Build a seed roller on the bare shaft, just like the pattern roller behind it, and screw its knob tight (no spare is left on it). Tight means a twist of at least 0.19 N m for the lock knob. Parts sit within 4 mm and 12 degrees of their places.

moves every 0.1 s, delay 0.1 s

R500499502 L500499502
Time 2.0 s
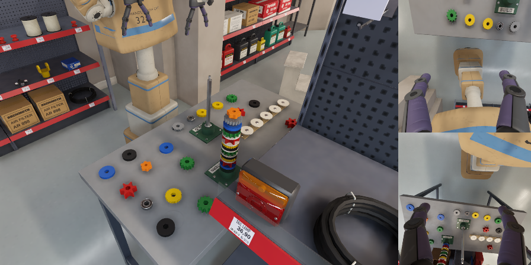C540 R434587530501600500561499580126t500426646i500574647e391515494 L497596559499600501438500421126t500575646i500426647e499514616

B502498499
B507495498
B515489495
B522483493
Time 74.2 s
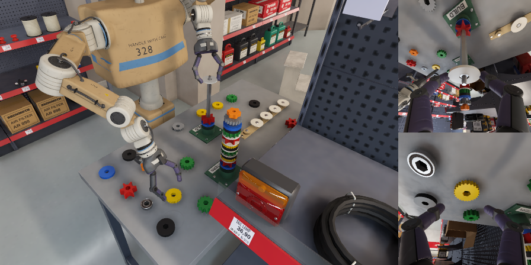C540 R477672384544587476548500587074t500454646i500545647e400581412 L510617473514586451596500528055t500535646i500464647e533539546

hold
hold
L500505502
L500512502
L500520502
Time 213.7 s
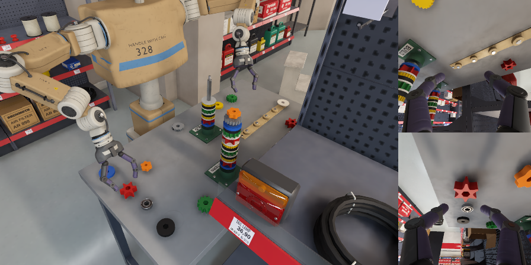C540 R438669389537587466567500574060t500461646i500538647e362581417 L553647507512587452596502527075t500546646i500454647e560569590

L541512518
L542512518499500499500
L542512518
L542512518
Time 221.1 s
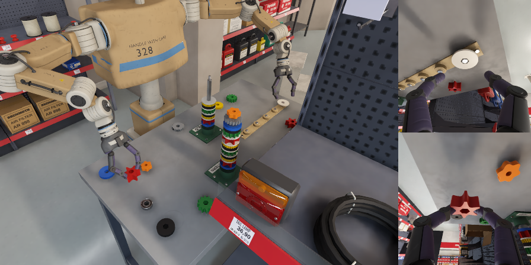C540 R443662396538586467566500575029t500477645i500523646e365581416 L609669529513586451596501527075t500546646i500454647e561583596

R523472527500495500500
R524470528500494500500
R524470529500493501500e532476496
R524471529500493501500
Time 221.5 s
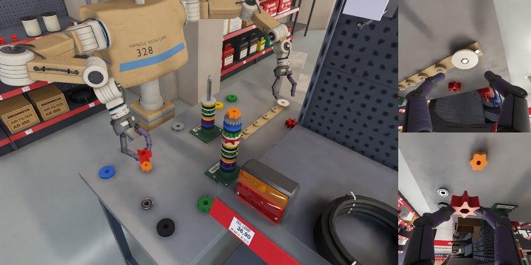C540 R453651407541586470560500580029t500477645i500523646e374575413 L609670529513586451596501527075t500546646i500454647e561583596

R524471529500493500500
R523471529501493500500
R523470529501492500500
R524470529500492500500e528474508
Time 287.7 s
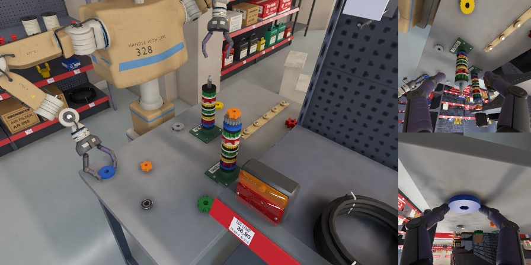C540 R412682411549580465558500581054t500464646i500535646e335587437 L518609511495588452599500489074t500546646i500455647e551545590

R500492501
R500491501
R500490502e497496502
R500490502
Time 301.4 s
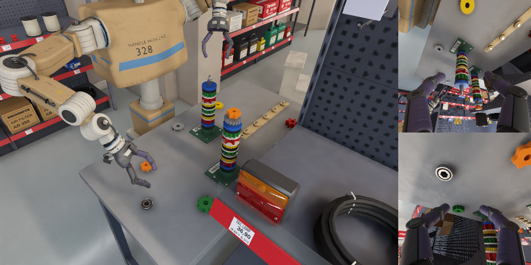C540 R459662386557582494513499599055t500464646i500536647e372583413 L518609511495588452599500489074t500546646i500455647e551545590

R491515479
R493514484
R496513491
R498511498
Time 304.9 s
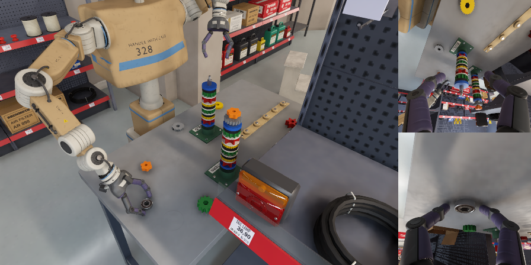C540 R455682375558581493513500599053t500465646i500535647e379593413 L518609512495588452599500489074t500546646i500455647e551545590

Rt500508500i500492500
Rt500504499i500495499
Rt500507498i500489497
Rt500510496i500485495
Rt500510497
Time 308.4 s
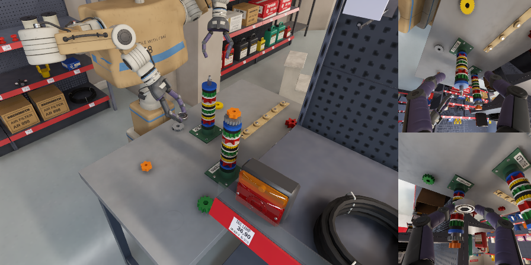C540 R486626429557582488521500598034t500475646i500526647e399560415 L518609512495588452599500489074t500546646i500455647e551545590

R518470535501502500500
R517471535
R517471535500501500500e528473526
R518474536500501500500
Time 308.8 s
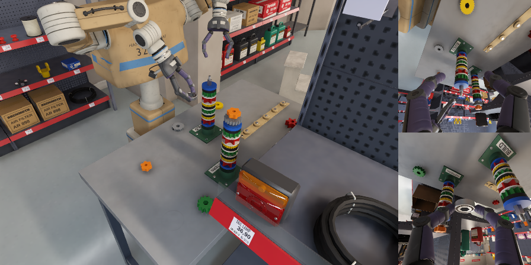C540 R493614444556582487524499597034t500475646i500526647e412549422 L518609512495588452599500489074t500546646i500455647e551545590

R519479536500501500500
R519485537e526480531
R518491535e523481532
R516495531
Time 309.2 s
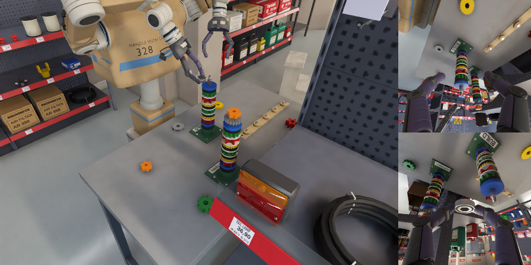C540 R502605458556582486525500597034t500475646i500526647e423539435 L518609512495588452599500489074t500546646i500455647e551545590

R514498526
R511500523
R508502518
R504505512
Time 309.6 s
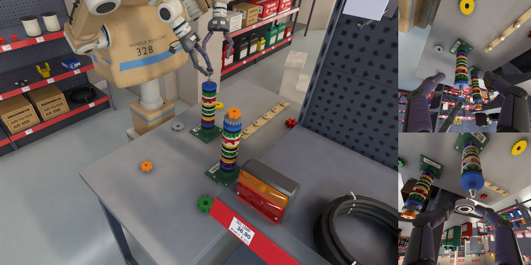C540 R508605469555582486525500597034t500475646i500526647e431536445 L518609512495588452599500489074t500546646i500455647e551545590

R501507505
R499505501
hold
R498499500
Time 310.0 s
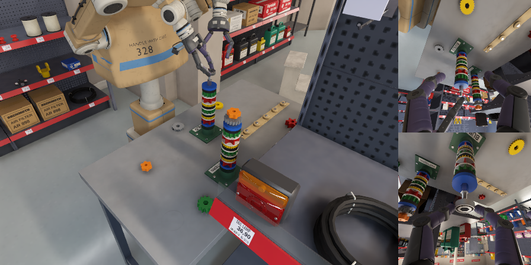C540 R510607473556582486525499597034t500475646i500526647e434537447 L518609512495588452599500489074t500546646i500455647e551545590

hold
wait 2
R498499499
R497499498
hold
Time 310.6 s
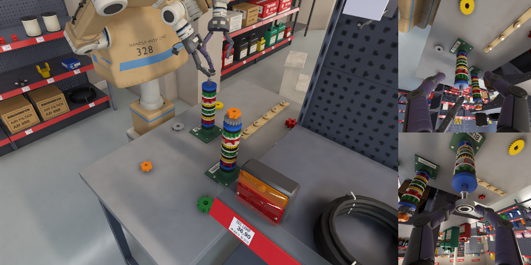C540 R510608473556582486525499597034t500475646i500526647e434537447 L518609512495588452599500489074t500546646i500455647e551545590

hold
hold
R498500501
R497502501
R496503501
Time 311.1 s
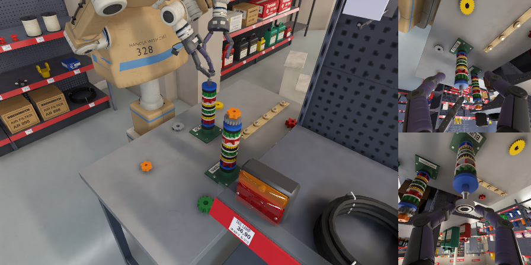C540 R510608473556582486525499597034t500475646i500526647e434537446 L518609512495588452599500489074t500546646i500455647e551545590

R497504501
R498504501
R498504500
R498504500
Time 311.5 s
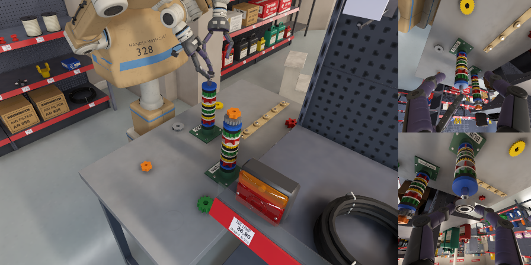C540 R509610473556582486525499597034t500475646i500526647e435538446 L518609512495588452599500489074t500546646i500455647e551545590

R498504500
R498504500
R498504500
R498504500
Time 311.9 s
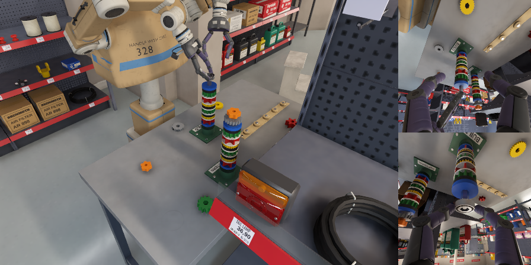C540 R509612473556582486525499597034t500475646i500526647e436539446 L518609512495588452599500489074t500546646i500455647e551545590

R498504501
R498504501
R498504500
R498504500
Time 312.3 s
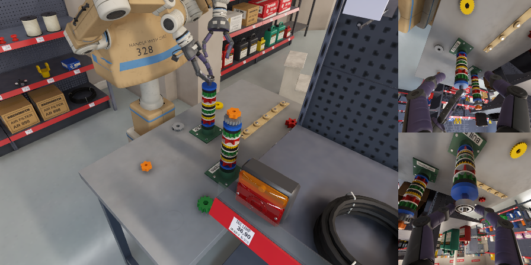C540 R509614473556582486525499597034t500475646i500526647e436540445 L518609512495588452599500489074t500546646i500455647e551545590

R498504500
R498503501
hold
hold
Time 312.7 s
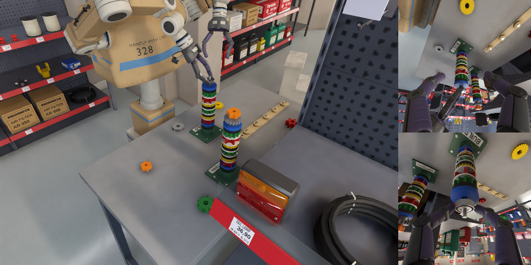C540 R509616473556582486525499597034t500474646i500526647e437542445 L518609512495588452599500489074t500546646i500455647e551545590

hold
R498502500
R498505500
R498506500
R498504500e501501500
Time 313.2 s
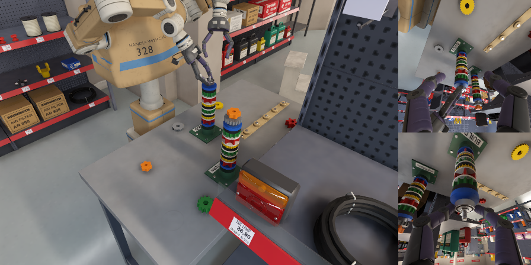C540 R509618473556582486525499597034t500474646i500526647e438542445 L518609512495588452599500489074t500546646i500455647e551545590

R498502500
R498500500
Rt500507498i500489497
Rt500504499i500493498
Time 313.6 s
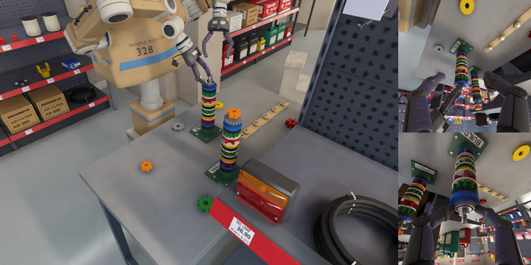C540 R509619473556582486525500597034t500474646i500526647e438542445 L518609512495588452599500489074t500546646i500455647e551545590

Ri500495499
Rt500501500i500499500
Rt500497500i500503500
Rt500495500i500506500
Rt500493500i500508500
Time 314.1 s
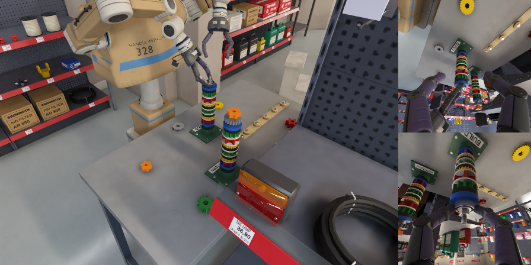C540 R509619473556582486525499597033t500475646i500525646e438542445 L518609512495588452599500489074t500546646i500455647e551545590

Rt500481500i500519500
Rt500480500i500522500
Rt500487500i500519499
Rt500496500i500506500
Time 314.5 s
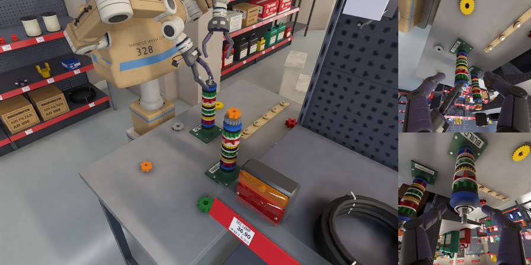C540 R509620473556582486525499597071t500455646i500544647e438543445 L518609512495588452599500489074t500546646i500455647e551545590

Ri500499500
R498498500
R494496501
R489494502
R484490504
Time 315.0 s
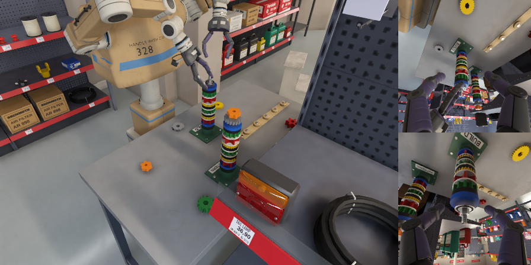C540 R508619473556582486525499597075t500454646i500546646e438542445 L518609512495588452599500489074t500546646i500455647e551545590

R480488505
R478486506
R477487505
R477487506
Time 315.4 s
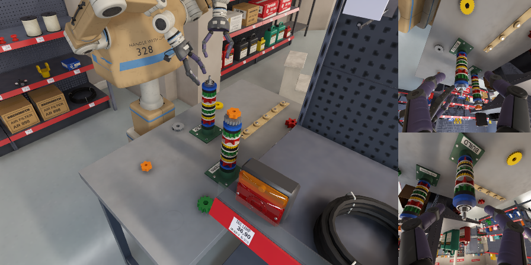C540 R501614475556582486525499597075t500454646i500546646e434538445 L518609512495588452599500489074t500546646i500455647e551545590

R479488505
R487492503
R494496501
R498499500
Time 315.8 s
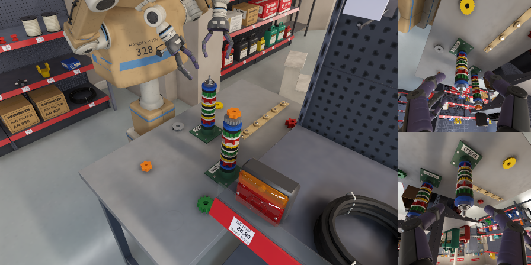C540 R494611477556582486525499597075t500454646i500546646e430534445 L518609512495588452599500489074t500546646i500455647e551545590

hold
R498501500
R495508501
R492517501
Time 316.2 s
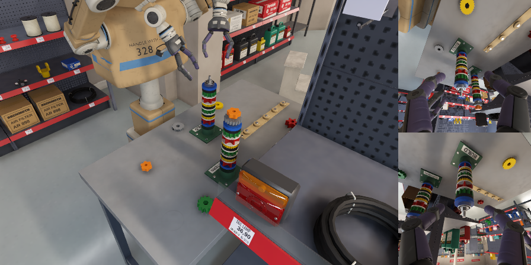C540 R494611477556582486525499597075t500454646i500546646e430534445 L518609512495588452599500489074t500546646i500455647e551545590

R489527501500497500500
R486535502500494500500e510518491
R483541502500490501500
R482543502500487501500
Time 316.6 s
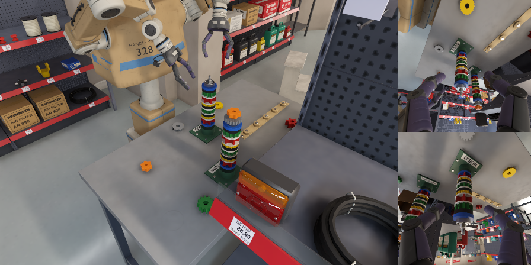C540 R491621477556582488521499598075t500454646i500546646e433539443 L518609512495588452599500489074t500546646i500455647e551545590

R483544501500485501500
R483544501500485501500
R483545502500485501500
R483545503500485501500
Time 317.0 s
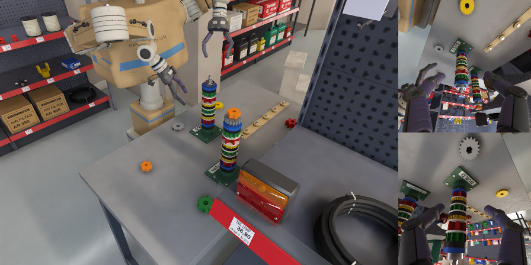C540 R484642479556583501499500600075t500454646i500546646e437554435 L518609512495588452599500489074t500546646i500455647e551545590

R483544503500485501500
R483544502500486501500e474561471
R485540501501490500500
R488536501500494500500
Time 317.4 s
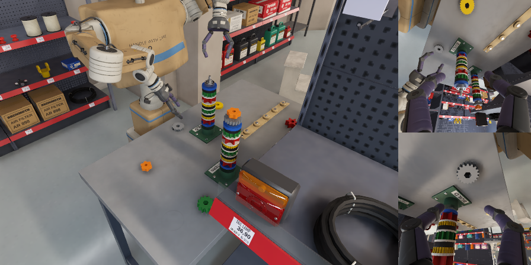C540 R478661480553584512479500598075t500454646i500546646e431578423 L518609512495588452599500489074t500546646i500455647e551545591

R492528502500497500500
R496518502
R499509501
hold
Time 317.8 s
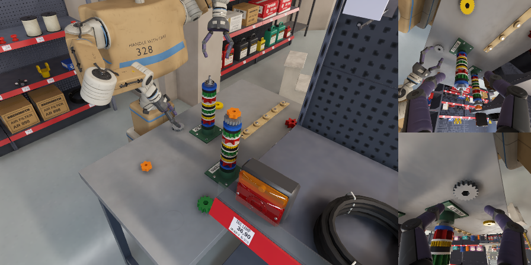C540 R475672480552584514475499597075t500454646i500546646e423594420 L518609512495588452599500489074t500546646i500455647e551545591

hold
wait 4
R499498501
hold
hold
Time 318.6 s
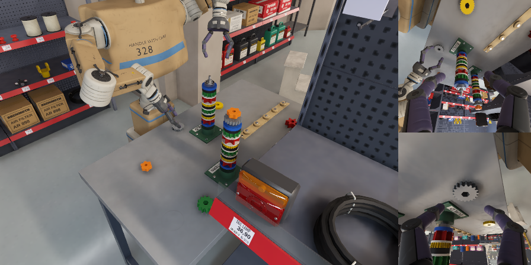C540 R475672480553584514475499597075t500454646i500546646e422595420 L518609512495588452599500489074t500546646i500455647e551545590

R499499501
hold
R499501501
R500505501
R500509500
R499511500
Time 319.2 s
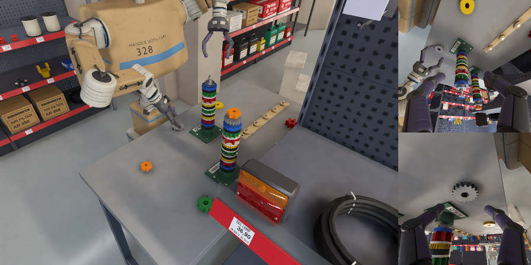C540 R475673481552584514475499597075t500454646i500546646e422597420 L518609512495588452599500489074t500546646i500455647e551545590

R499511501
R499511501
R499510501
R499508500e494507500
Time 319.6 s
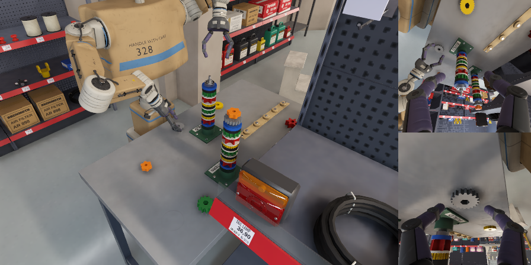C540 R476678481552584514475499597075t500454646i500546646e420602420 L518609512495588452599500489074t500546646i500455647e551545590

R499506500
R499504500
R498502501
hold
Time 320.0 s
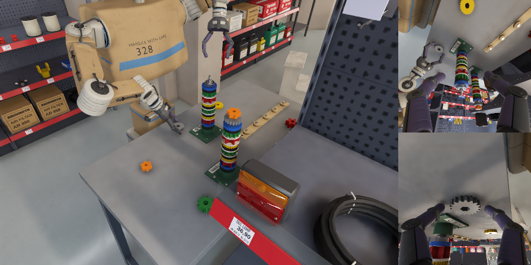C540 R476682481552584514475499597075t500454646i500546646e418605420 L518609512495588452599500489074t500546646i500455647e551545590

R499501501
hold
Rt500501501
Ri500499501
hold
Rt500511500i500487500
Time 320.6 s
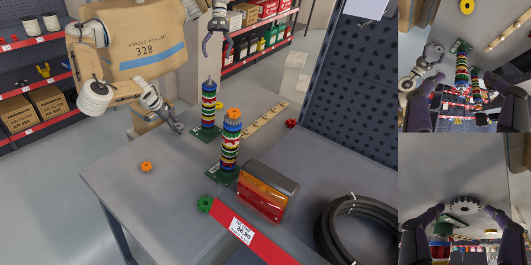C540 R476682481553584514476500597074t500454646i500545646e418605420 L518609512495588452599500489074t500546646i500455647e551545590

Ri500488500
Rt500511500i500488500
Rt500512500i500489500
Rt500502500i500497500
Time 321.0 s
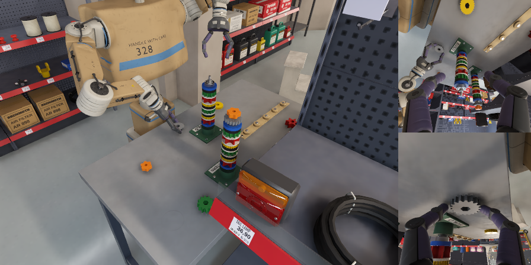C540 R476682480553584513476500597058t500461646i500536647e418605420 L518609512495588452599500489074t500546646i500455647e551545590

Rt500504499i500493499
Rt500507498i500489498
hold
Rt500511499i500487498
Rt500510499
Ri500487498
R498501501
hold
R498500501
R498499501
R498497501
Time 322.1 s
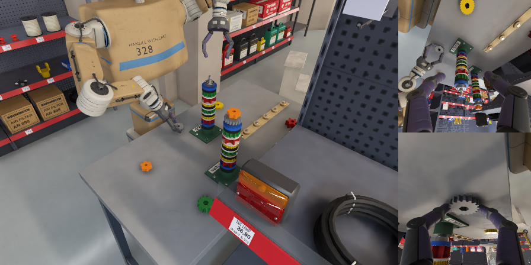C540 R476682480553584514476500597050t500465646i500532646e418605420 L518609512495588452599500489074t500546646i500455647e551545590

R498495501
R499490501
R499485501
R500480501
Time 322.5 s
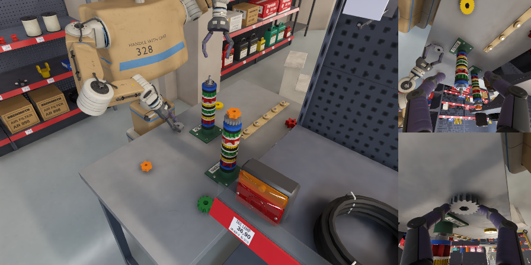C540 R475680481553584514475499597050t500465646i500533647e418603420 L518609512495588452599500489074t500546646i500455647e551545590

R501475500e514475499
R502470500500501500500
R504466500500503500500
R506460500500505500500e524451509
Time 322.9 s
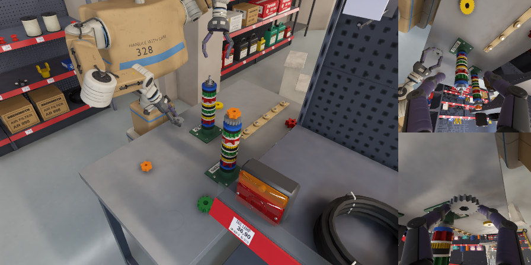C540 R476671481553584514476499597050t500465646i500533647e424594420 L518609512495588452599500489074t500546646i500455647e551545591

R508457499500507500500
R509454498499508500500
R508454499499509501500
R507453499500509500500
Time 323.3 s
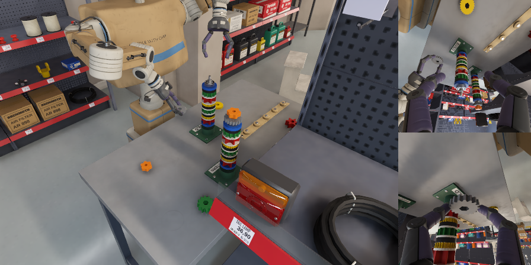C540 R479657480554583510483499599050t500465646i500533647e433573425 L518609512495588452599500489074t500546646i500455647e551545590

R507454499500510500500
R508454499500510500500e493452519
R508454500500510500500
R508453500500510500500
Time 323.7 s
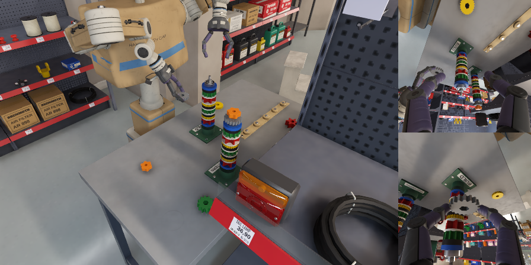C540 R483636479555584502498499600050t500465646i500533647e433552433 L518609512495588452599500489074t500546646i500455647e551545590

R508453500500510500500
R509454499500510500500
R511455498500509500500
R518459496500508500500
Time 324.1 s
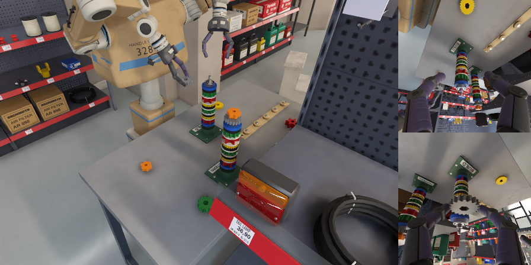C540 R487617478554584494513499599050t500465646i500533647e427537439 L518609512495588452599500489074t500546646i500455647e551545590

R527468494500507500500
R534479493500506499500e509497513
R536490492
R532497493499501499500i500486497
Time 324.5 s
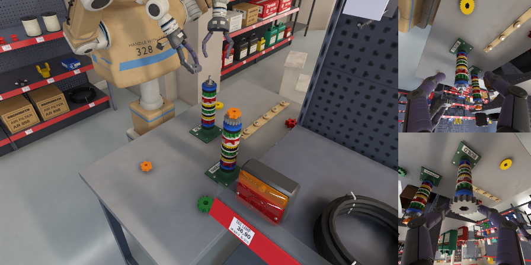C540 R497604476553584489523499597050t500465646i500533647e427533445 L518609512495588452599500489074t500546646i500455647e551545590

R526501493
R518504495
R509507497
R502507500
